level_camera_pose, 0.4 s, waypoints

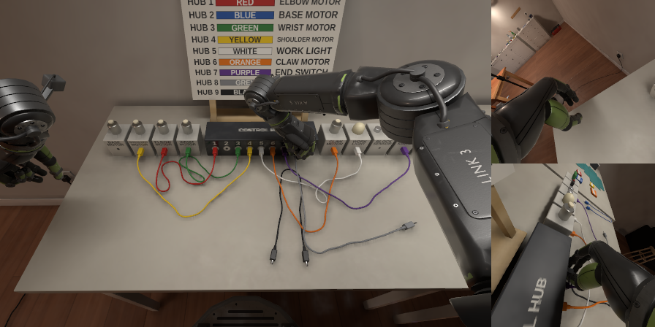R 145 507 436, 1 100 1, 97 -1 -24, 5, tips 14 37 124, 25 58 126, 5 57 125, -10 43 56, -22 42 51. L -426 407 287, 1 100 3, 100 -1 -1, 23, tips 15 -28 124, 23 -65 125, 6 -66 125, -10 -40 66, -22 -40 59. Base. Head 0 52. Camera 551, 0 79 62, 100 0 0
R536627359501600501597499476005t500500500i500500500m500500500r500500500l500500500 L394602322501600503600499499023t500500500i500500500m500500500r500500500l500500500 B500500500 E500500

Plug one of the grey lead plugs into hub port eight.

R536626361501600501597500475000t505526489i496485494m500487493 L393602322501600503600500499023t500501500
